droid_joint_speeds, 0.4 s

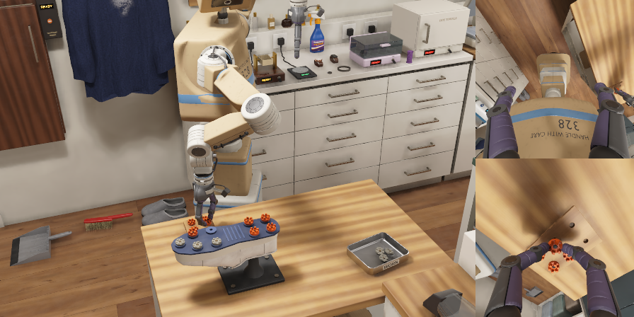R joints 85 47 127 130 66 -23 -152, 20 -498 851, 0 0 -100, -35 -94 0, 18, tips 0 -17 145, 0 18 146. L joints 162 -16 -119 78 -40 77 -68, 283 -28 1268, 0 0 -100, 0 -100 0, 126, tips 0 75 146, 0 -74 147. Torso joints 560. Base. Camera 361 -1873 1880, -14 86 -50, 99 14 -4

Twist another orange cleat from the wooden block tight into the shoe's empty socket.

[0.61, -0.09, -0.82, 0.22, 0.07, 0.49, -0.17, 0.98, 0.000, 0.000, 0.000, 0.000, 0.000, 0.000, -0.04, 0.01, 0.03, 0.05, -0.01, -0.07, 0.02, 0.00, 0.000, 0.000, 0.000, 0.000, 0.000, 0.000, 0.018, 0.000, 0.000, 0.000]
